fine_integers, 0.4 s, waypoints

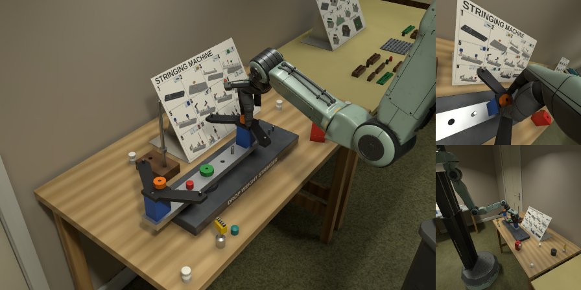R 599 153 186, 0 0 -100, 98 -19 0, 14, tips 18 33 149, 21 78 151, 8 54 83, -13 51 74. Base. Camera -418 601 895, 76 -27 -59, -33 -94 1
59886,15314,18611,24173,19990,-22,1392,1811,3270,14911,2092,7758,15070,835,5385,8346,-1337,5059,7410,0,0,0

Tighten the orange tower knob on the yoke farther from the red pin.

59891,15408,18677,24184,19990,-29,1990,1541,2901,14895,2443,8122,15051,834,5381,8265,-1333,5057,7332,5,0,-3
